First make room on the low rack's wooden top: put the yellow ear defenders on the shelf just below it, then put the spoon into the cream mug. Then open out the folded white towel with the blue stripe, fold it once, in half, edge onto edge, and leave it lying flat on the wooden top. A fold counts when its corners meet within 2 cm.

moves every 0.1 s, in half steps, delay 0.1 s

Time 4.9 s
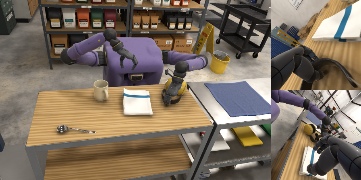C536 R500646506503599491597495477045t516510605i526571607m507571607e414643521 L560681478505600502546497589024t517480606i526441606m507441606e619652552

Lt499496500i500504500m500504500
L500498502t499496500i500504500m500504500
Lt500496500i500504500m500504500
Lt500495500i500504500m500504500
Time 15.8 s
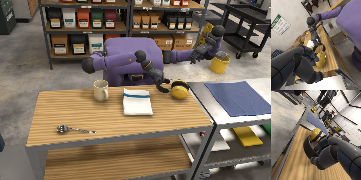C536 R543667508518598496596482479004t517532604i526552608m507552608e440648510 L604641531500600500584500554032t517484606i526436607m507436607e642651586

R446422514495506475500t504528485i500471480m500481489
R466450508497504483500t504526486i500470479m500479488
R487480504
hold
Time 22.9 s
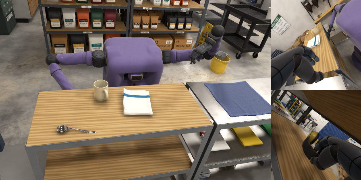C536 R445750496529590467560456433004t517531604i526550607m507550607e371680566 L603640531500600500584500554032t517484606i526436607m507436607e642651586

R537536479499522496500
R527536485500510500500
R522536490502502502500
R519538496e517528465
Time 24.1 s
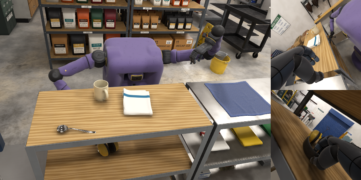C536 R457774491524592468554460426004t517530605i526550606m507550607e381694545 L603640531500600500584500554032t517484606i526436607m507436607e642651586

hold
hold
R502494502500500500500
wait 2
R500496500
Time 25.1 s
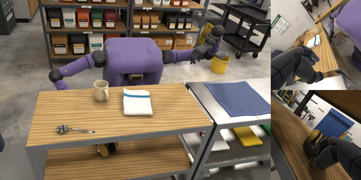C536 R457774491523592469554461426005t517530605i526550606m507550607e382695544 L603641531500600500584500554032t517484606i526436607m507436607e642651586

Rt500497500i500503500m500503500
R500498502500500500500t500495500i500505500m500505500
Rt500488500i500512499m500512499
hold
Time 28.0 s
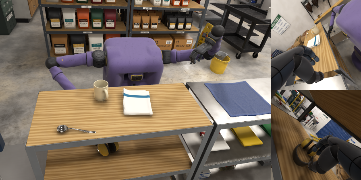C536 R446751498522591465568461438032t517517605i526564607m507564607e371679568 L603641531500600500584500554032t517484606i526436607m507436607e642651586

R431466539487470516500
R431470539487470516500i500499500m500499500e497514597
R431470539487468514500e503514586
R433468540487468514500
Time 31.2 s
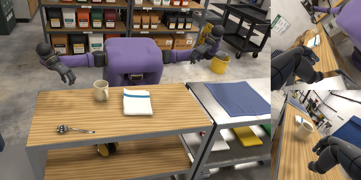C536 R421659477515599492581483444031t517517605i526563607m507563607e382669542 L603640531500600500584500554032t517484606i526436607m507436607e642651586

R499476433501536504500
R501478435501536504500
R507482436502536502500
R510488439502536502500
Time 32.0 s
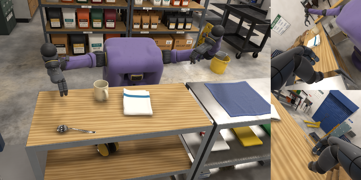C536 R424654447505599491540490409030t517517605i526563607m507563607e399660524 L603640531500600500584500554032t517484606i526436607m507436607e642651586

R559526428496528507500t500507499i500494498m500497499e559490459
R569538430496526507500t500502500i500497500m500499500
R574544437496526507500t500508499i500494499m500497500
R576546444496526507500t500498501i500501501m500501501
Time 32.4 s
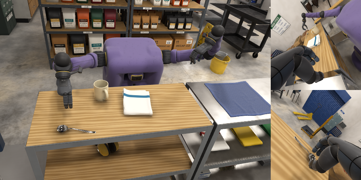C536 R437662430498599490519491402023t517521605i526560606m507560606e412659515 L603640531500600500584500554032t517484606i526436607m507436607e642651586

R576548444496526507500
R557536458497518505500
R528514483498508502500m500501500
hold
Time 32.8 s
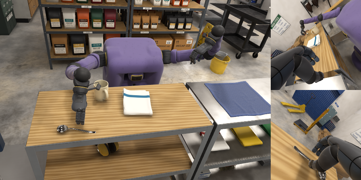C536 R452671419491599489504490401025t517520606i526561607m507561607e425660510 L604641531500600500584500554032t517484606i526436607m507436607e642651586

R497496505500500500500
R497498504
hold
hold
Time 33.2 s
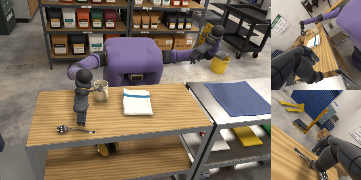C536 R451671419491599489503490401026t517520606i526561607m507561607e425660510 L604640531500600500584500554032t517484606i526436607m507436607e642651586

R496520499504502501500
R491542494510504502500
R491550492512504502500
R493544495508504502500
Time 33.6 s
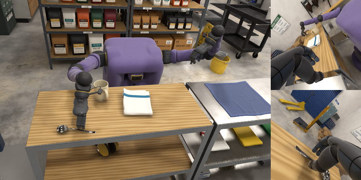C536 R450677418490599494502494400026t517520606i526561607m507561607e428662509 L604641531500600500584500554032t517484606i526436607m507436607e642651586

R496532499504502501500
R497522504
R497516504
hold
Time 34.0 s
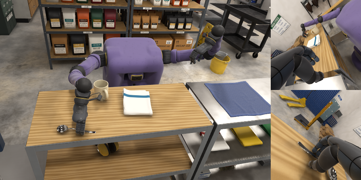C536 R450682418490599497500497400024t516521605i526561607m507561607e428664508 L604640532500600500584500554032t517484606i526436607m507436607e642651586

hold
Rt501498500
R496514501t501500500i500499500m500499500
R496508499t501504499i500497499m500498499
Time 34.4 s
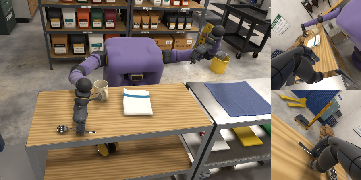C536 R450682418490599497500497400025t516520605i526561607m507561607e428664508 L604641531500600500584500554032t517484606i526436607m507436607e642651586

R496502497t502508499i500494498m500497499
R496500497t502509498m500497499
Rt501507499
Rt501505499i500497499m500499500
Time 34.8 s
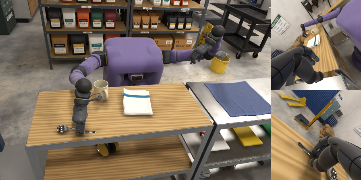C536 R450682417490599498500498400013t517528604i526557605m507557605e429663508 L604641531500600500584500554032t517484606i526436607m507436607e642651586

Ri500497500
hold
Rm500500501
R499498504t500502500i500497499m500499500
Ri500497499
Rt500502500i500496499m500499500
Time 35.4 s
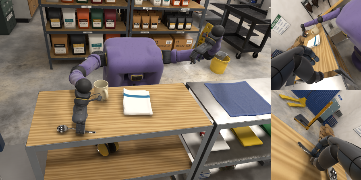C536 R450682417490599497500497400007t518531604i526554605m507554605e429663508 L604640531500600500584500554032t517484606i526436607m507436607e642651586

Rt500502500
hold
Rt500503500m500499501
Ri500497499
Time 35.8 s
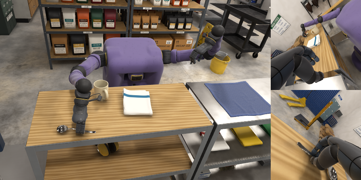C536 R450682417490599497500497400006t517531604i526553605m507553605e429663508 L604640531500600500584500554032t517484606i526436607m507436607e642651586

Rt500503499i500496499m500499500
Rt500504499m500498500
Ri500496499
hold
Rt500505499i500496499
R499498504
R499496504t501506498i500495498m500498499
R499494504i500494498m500497499
Rt501506498
R499490506
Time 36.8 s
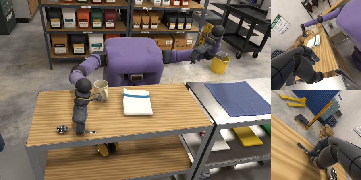C536 R450682417490599497500497400004t517532604i526552606m507552606e429663508 L604641531500600500584500554032t517484606i526436607m507436607e642651586

R498482510
R495476513
R495476515
R498480512
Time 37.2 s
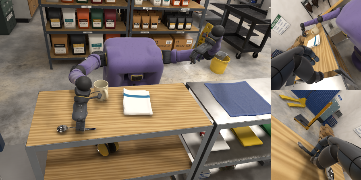C536 R450679418490599497500497400004t517532604i526552606m507552606e428662508 L604641531500600500584500554032t517484606i526436607m507436607e642651586

R498490508
hold
Rt500504499i500496499m500499500
hold
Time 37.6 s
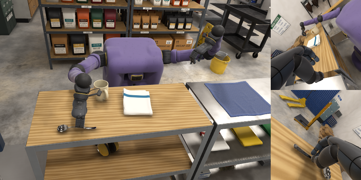C536 R449677419490599497500497400000t518537603i526548605m507548605e428661509 L604641531500600500584500554032t517484606i526436607m507436607e642651586

Rt499497503i500499502m500499502
Ri500499502m500499502
Rt499499502i500498501m500498501
Ri500499500m500500501
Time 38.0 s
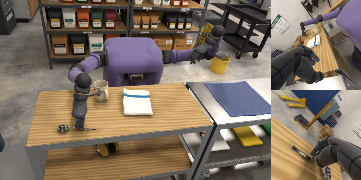C536 R449677419490599497500497400000t517534606i526547606m507547606e428661509 L604641531500600500584500554032t517484606i526436607m507436607e642651586

Rt500505498i500497498m500498499
Rt501509497i500494498m500497499
Rt501510496i500493497m500496498
Rt500502499i500498499m500499500
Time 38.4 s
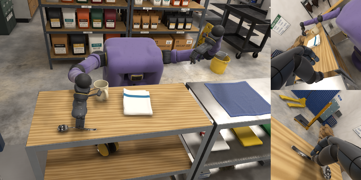C536 R449677419490599497500497400000t517537605i526545606m507545606e428661509 L604641531500600500584500554032t517484606i526436607m507436607e642651586

hold
hold
R493500507496490509500
R486502507493484517500t500499500i500502500m500503500
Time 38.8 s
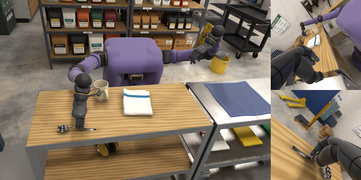C536 R449677419489599497501497400000t517536605i526545606m507545606e426662509 L604641531500600500584500554032t517484606i526436607m507436607e642651586

R489500506493488513500t500492501i500507501m500508501
R497498504t500487501i500511501m500511501
Rt500488500i500510500m500510500
R498500502
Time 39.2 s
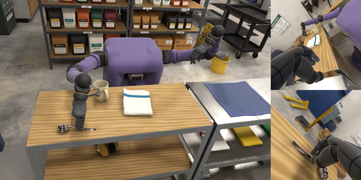C536 R448677420481598492509494401007t517530606i526552607m507552607e424663510 L603640531500600500584500554032t517484606i526436607m507436607e642651586

R497504504
R499508504
R499510504
R499514504
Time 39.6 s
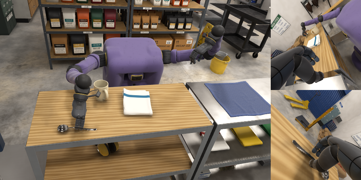C536 R447679420481598492509494401020t517523605i526558606m507558606e423664510 L603641531500600500584500554032t517484606i526436607m507436607e642651586

R499512504
R500506502
R500502502
hold
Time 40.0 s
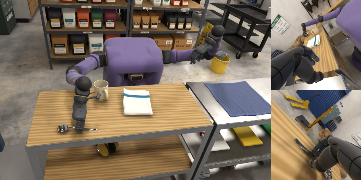C536 R447681420481598492509494401020t517523605i526558606m507558606e422665510 L603641531500600500584500554032t517484606i526436607m507436607e642651586

hold
Rt500504500i500496500m500496500
hold
Ri500496500m500496500
Rt500503500i500495500m500495500
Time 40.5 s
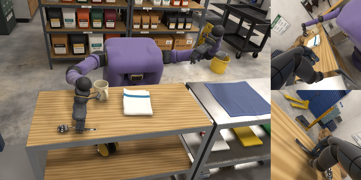C536 R447682420481598492509494401015t517525605i526555606m507555606e422665510 L603641531500600500584500554032t517484606i526436607m507436607e642651586

Rt500503500
Ri500495500m500495500
Rt500503500i500495500m500495500
Rt500499500i500499500m500495500
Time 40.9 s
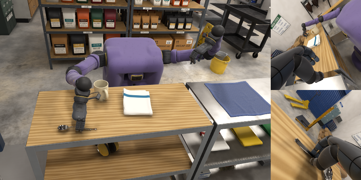C536 R447682420481598492509494401006t517528605i526550606m507550606e422665510 L604641531500600500584500554032t517484606i526436607m507436607e642651586

Ri500501500m500495500
Rt500504499i500498499m500499499
Rt501508498i500496498m500498499
Rt501510498i500495498
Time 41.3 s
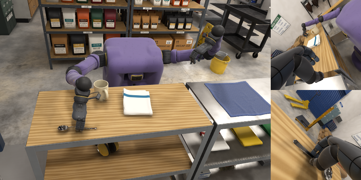C536 R447682420481598492509494401006t517527605i526548607m507548607e422665510 L604641531500600500584500554032t517484606i526436607m507436607e642651586

Ri500495498m500498499
Rm500497499
hold
Ri500494498m500496499
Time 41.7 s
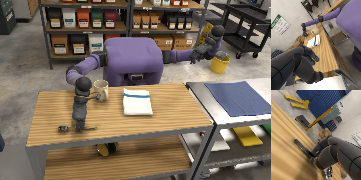C536 R447682420481598492509494401000t517531605i526547606m507547606e422665510 L604641531500600500584500554032t517484606i526436607m507436607e642651586

Rt500505498
Rt500501499i500498499
Rt500499501i500499500m500501501
Rt500499501
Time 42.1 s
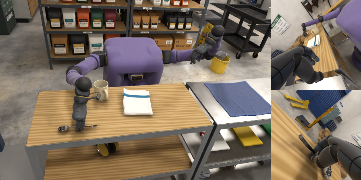C536 R447682420481598492509494401000t517534604i526544605m507544605e422665510 L603641531500600500584500554032t517484606i526436607m507436607e642651586

Rt500497501i500502501m500503501
Rt500494501i500508501m500508501
Rt500491501i500511501m500511501
Ri500510500m500509500
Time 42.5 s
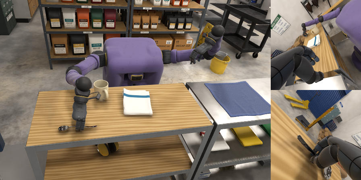C536 R447682420481598492509494401001t517531605i526547606m507547606e422665510 L604640531500600500584500554032t517484606i526436607m507436607e642651586

Ri500507500
Rt500497500i500503500
Ri500501500
hold
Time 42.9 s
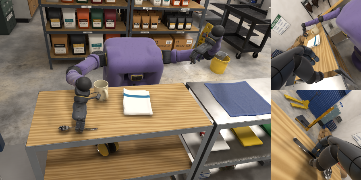C536 R447682420481598492509494401017t517524606i526557607m507557607e422665510 L604641531500600500584500554032t517484606i526436607m507436607e642651586

R499496504t500498500
R499494504
Rt500499500
R498494502t500501500
hold
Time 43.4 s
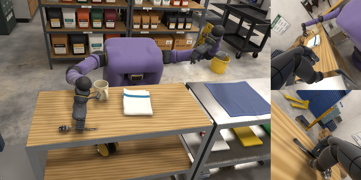C536 R447681420481598492509494401018t517523606i526557607m507557607e422665510 L603641531500600500584500554032t517484606i526436607m507436607e642651586

R499496504
hold
hold
R499498506490498498500i500499500
R500498510480494498500t500504499i500497499m500498499
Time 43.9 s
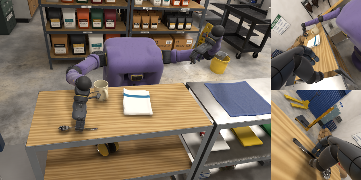C536 R448681420482598491509493401017t517524606i526557607m507557607e420666510 L604641531500600500584500554032t517484606i526436607m507436607e642651586

R500500512476492497500t499500500i500499500m500499500
R502500511478492498500t500503500i500498500m500499500
R502500509t501506499i500496499m500498500
R501498504496498499500t501508498i500495498m500497499
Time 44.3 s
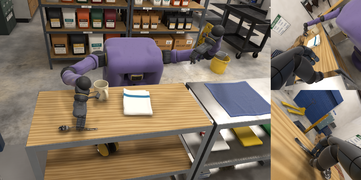C536 R448681421483596476514478403014t516526605i526555606m507555606e412670513 L603640531500600500584500554032t517484606i526436607m507436607e642651586

Rt500498500i500501500m500501500
Ri500502501m500502501
Ri500497501m500497501
Rt500497501
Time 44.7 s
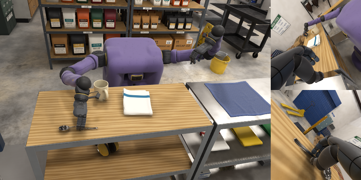C536 R448681421484595474514476404012t517527605i526554606m507554606e411670514 L603641531500600500584500554032t517484606i526436607m507436607e642651586

Ri500495500m500495500
Ri500495500m500495500
Ri500495500m500495500
Rt501500500i500497500m500497500
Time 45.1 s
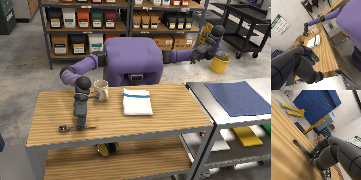C536 R448681421484595474514476404006t517526605i526548607m507548607e412670514 L603641531500600500584500554032t517484606i526436607m507436607e642651586

Rt500504499i500499499m500500499
Rt501509498i500497498m500499499
Rt501509498i500496498
Rt501508498i500495498m500497499
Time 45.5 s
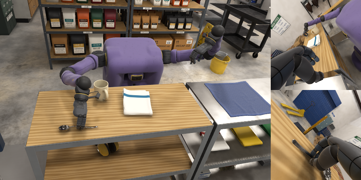C536 R448681421484595474514476404004t517527605i526547606m507547606e412670514 L603641531500600500584500554032t517484606i526436607m507436607e642651586

Ri500494497
hold
hold
R499486506
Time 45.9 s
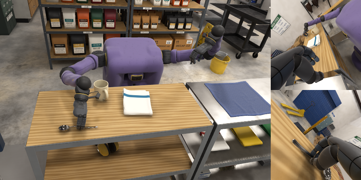C536 R448681421484595474514476404003t517528605i526547606m507547606e412670514 L603641531500600500584500554032t517484606i526436607m507436607e642651586

R498476510
R498468518
R497464526
R497462534
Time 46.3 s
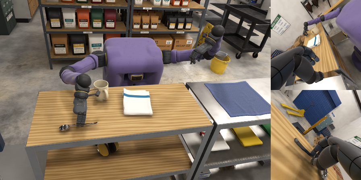C536 R448676424484595474515476404003t517528605i526546606m507546606e410668514 L603641531500600500584500554032t517484606i526436607m507436607e642651586

R497466534
R498480522e495488503
hold
hold
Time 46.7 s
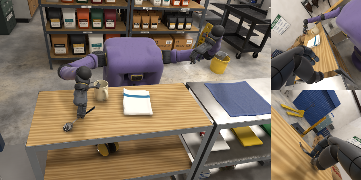C536 R447671429484595474514476404000t515530605i526545606m507545606e408666516 L603641531500600500584500554032t517484606i526436607m507436607e642651586

hold
R502508502507502495500
R504522503514502493500
R504528503516502491500t501504499i500497499
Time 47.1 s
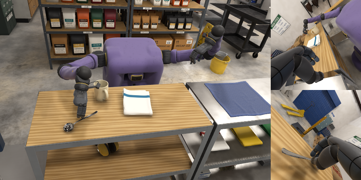C536 R448673429486596478513479403000t517533604i526544605m507544605e409667515 L603640531500600500584500554032t517484606i526436607m507436607e642651586

R504528503516502491500
R504526503516502491500t501500500i500501500m500503501
R504524503514502493500t500494501i500508501m500509501
R502518502509502496500t500491502i500512502m500512502
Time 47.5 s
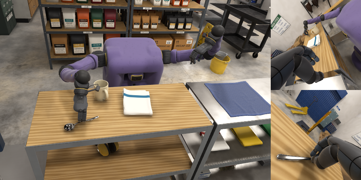C536 R449679429493599489511490401000t517533604i526544605m507544605e411668514 L603640531500600500584500554032t517484606i526436607m507436607e642651586

Rt499492501i500512502m500513502
R496516499m500512503
Rm500511503
Rm500504501
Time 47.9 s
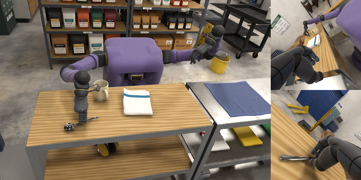C536 R449681429493599492510493401016t517525605i526556606m507556606e412669514 L604641531500600500584500554032t517484606i526436607m507436607e642651586

Rm500501500
Rt500499501m500499500
hold
Rm500499500
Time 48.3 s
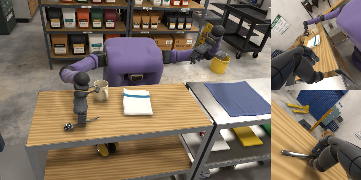C536 R449681429493599492510493401018t516524606i526557607m507557607e411669514 L603640531500600500584500554032t517484606i526436607m507436607e642651586

hold
hold
hold
R503498505500486500500
